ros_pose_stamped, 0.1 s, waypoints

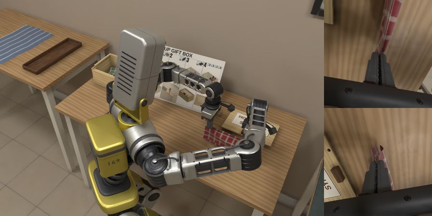R 533 -122 124, 0 0 -100, -84 -55 0, 2. L 426 39 126, 1 -1 -100, -84 -54 -1, 2. Base. Camera -191 -792 1150, 30 68 -67, 91 -41 0
right_pose: {position: {x: 0.5326, y: -0.1218, z: 0.1243}, orientation: {x: -0.880, y: 0.475, z: -0.001, w: 0.001}}
right_gripper: {position: 0.0021}
left_pose: {position: {x: 0.4262, y: 0.0392, z: 0.1262}, orientation: {x: -0.878, y: 0.478, z: -0.007, w: 0.000}}
left_gripper: {position: 0.0021}
base: {forward: 0.0000, left: 0.0000, turn_left: 0.000}

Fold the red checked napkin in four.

right_pose: {position: {x: 0.5265, y: -0.1012, z: 0.1179}, orientation: {x: -0.881, y: 0.474, z: 0.001, w: -0.001}}
right_gripper: {position: 0.0006}
left_pose: {position: {x: 0.4150, y: 0.0617, z: 0.1195}, orientation: {x: -0.879, y: 0.476, z: -0.001, w: 0.000}}
left_gripper: {position: 0.0000}
